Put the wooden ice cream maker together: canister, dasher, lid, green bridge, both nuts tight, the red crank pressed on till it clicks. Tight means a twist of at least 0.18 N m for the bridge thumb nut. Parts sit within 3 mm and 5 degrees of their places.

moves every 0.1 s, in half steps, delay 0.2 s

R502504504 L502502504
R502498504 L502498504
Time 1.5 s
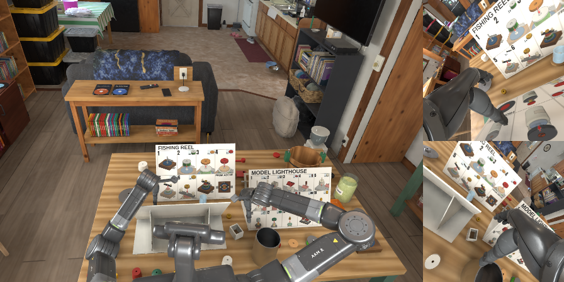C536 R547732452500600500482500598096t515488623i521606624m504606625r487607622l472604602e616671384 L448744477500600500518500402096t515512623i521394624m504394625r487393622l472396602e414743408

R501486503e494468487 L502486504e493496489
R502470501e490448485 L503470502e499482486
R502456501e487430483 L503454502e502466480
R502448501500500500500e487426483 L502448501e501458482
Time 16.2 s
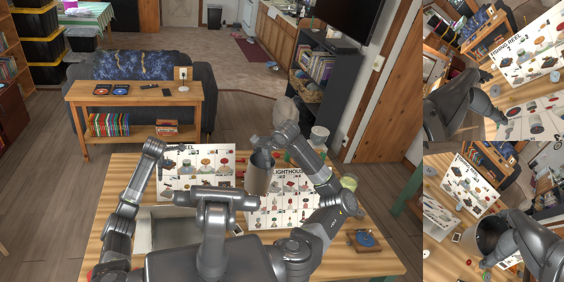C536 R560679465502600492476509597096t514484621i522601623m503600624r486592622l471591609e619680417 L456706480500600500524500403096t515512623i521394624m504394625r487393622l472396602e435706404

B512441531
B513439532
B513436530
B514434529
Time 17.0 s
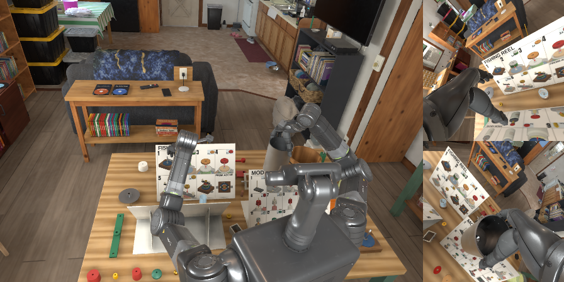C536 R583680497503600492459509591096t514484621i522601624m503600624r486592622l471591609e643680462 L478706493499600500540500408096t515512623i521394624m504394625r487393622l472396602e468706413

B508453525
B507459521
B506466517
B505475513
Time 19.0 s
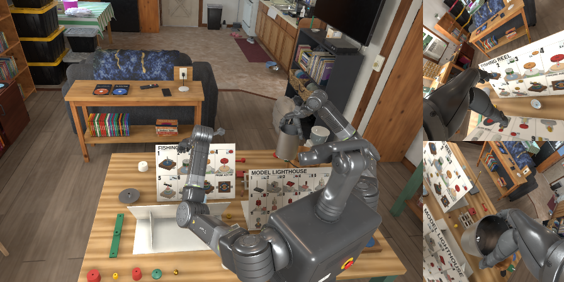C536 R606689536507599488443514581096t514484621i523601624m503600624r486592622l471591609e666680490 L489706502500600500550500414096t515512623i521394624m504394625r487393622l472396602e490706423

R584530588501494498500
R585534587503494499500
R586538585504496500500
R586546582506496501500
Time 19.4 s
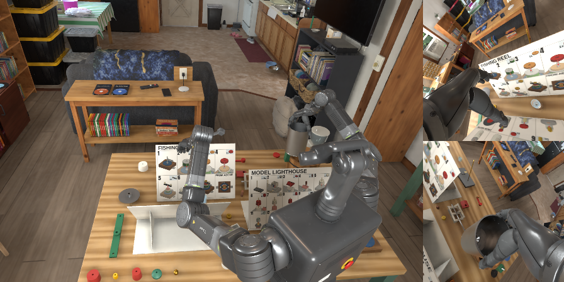C536 R623695552509599487440516578096t514484621i523601624m503600624r486592622l471591609e667680489 L489706502500600500550500414096t515512623i521394624m504394625r487393622l472396602e490707423

R583552579506496501500
R579560571508496502500
R572564562508498502500
R554556547508498502500
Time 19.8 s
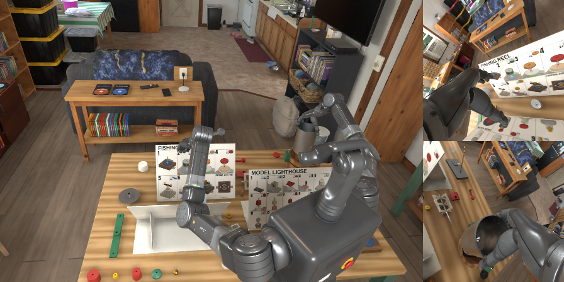C536 R639704566509599490437513576096t514484621i523601624m503600624r486592622l471591609e666681489 L489706502500600500550500414096t515512623i521394624m504394625r487393622l472396602e490707423

R534540532
R515520521
R507510516
hold
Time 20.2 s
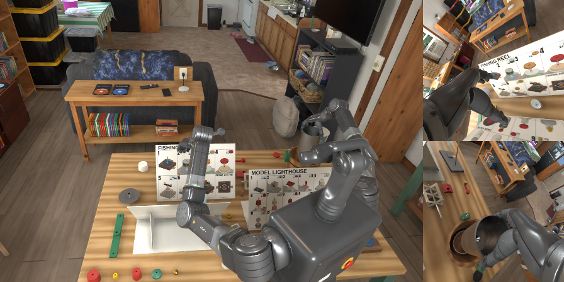C536 R649713573507600494435509576096t514484621i523601624m503600624r486592622l471591609e664682490 L489706502500600500550500414096t515512623i521394624m504394625r487393622l472396602e490707423

hold
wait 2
R499500509
R498498508
R496498507
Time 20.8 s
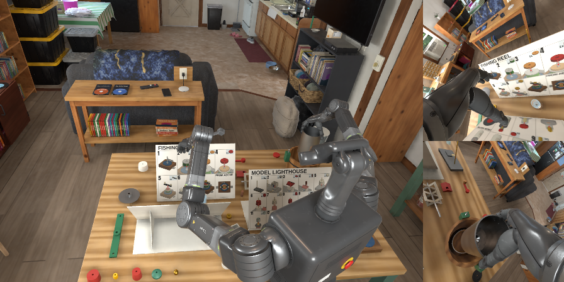C536 R649714573508600494435509576096t514484621i523601624m503600624r486592622l471591609e664682490 L489706502500600500550500414096t515512623i521394624m504394625r487393622l472396602e490707423

hold
hold
hold
R501518510
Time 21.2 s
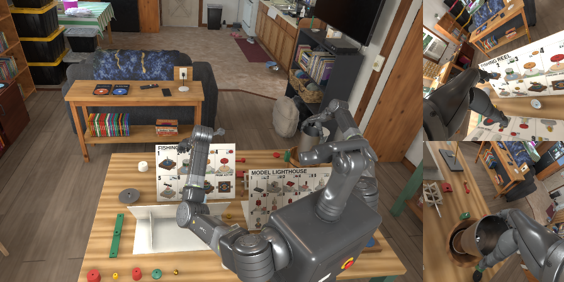C536 R648714573508600494436509576096t514484621i523601624m503600624r486592622l471591609e664682490 L489706502500600500550500414096t515512623i521394624m504394625r487393622l472396602e490707423

R501538510
R502570508
R502592508
R502608508
R501612510
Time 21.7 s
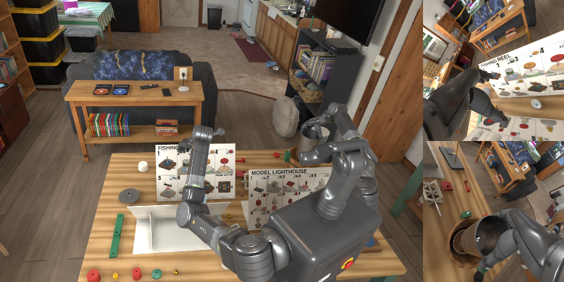C536 R649720573508600494435509576096t514484621i523601624m503600624r486592622l471591609e665685489 L489706502500600500550500414096t515512623i521394624m504394625r487393622l472396602e490707423

R501608510
R501600510502502501500
R501582510
R503564511
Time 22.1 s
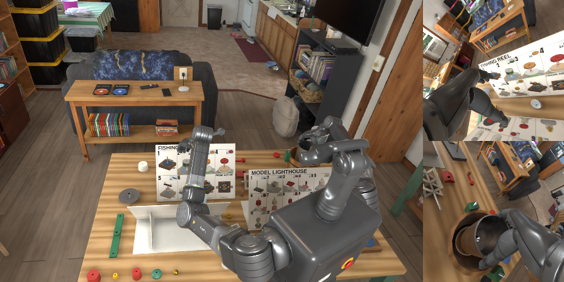C536 R649740572507600494435509576096t514484621i523601624m503600624r486592622l471591609e664693487 L489706502500600500550500414096t515512623i521394624m504394625r487393622l472396602e490707423

R500548512
R504536512
R503526511
R503518511
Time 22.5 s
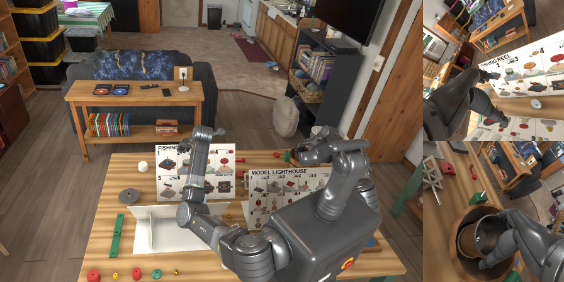C536 R649753572507600495436509576096t514484621i523601624m503600624r486592622l471591609e662698487 L489706502500600500550500414096t515512623i521394624m504394625r487393622l472396602e490707423

R502512513
hold
hold
hold
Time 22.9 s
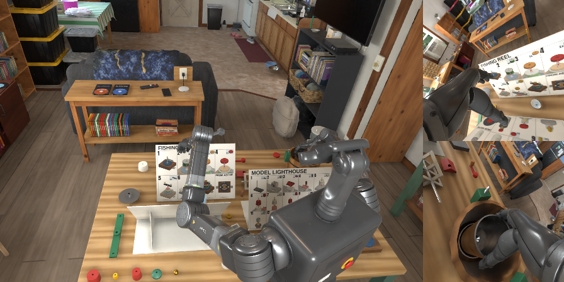C536 R649756572507600495436509576096t514484621i523601624m503600624r486592622l471591609e661699487 L489706502500600500550500414096t515512623i521394624m504394625r487393622l472396602e490707423

hold
hold
R502506513
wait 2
R503508514t499513503i500493501m500494500r501495500
Rt501500500i500500501m500499500r500500501l500501500
R502508513t500499499i500501500m500501500r500501500
Rt499498499i500501500m500501500r500501500l500502499
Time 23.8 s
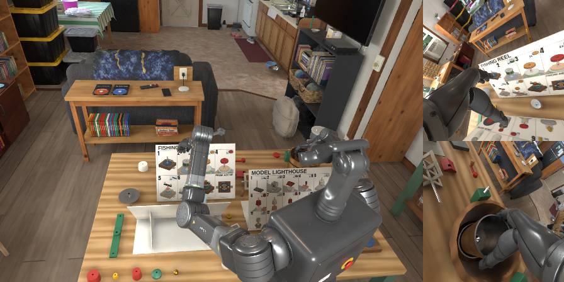C536 R649756572507600495436509576096t514484621i523601623m503600624r486592622l471591609e661699487 L489706502500600500550500414096t515512623i521394624m504394625r487393622l472396602e490707423

Rt499498499i500501500m500502500r500502500l500502499
Rt499498498i500502500m500503500r500503500l500503499
Rt500494496i499508498m500512497r501513499l500510496
Rt500490493i499513494m501513495r501516496l501514492
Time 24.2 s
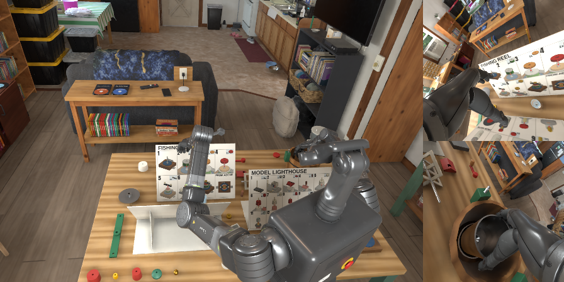C536 R649756572507600495436509576096t514481620i523604623m503602624r486594622l470592608e660699487 L489706502500600500550500414096t515512623i521394624m504394625r487393622l472396602e490707423

R504500512t500494496i499509495m501510496r501514496l501516490
R504492512t501500499r501510495
R502470513t501504503i499500500
R501446514t500504503l501502498e569474471
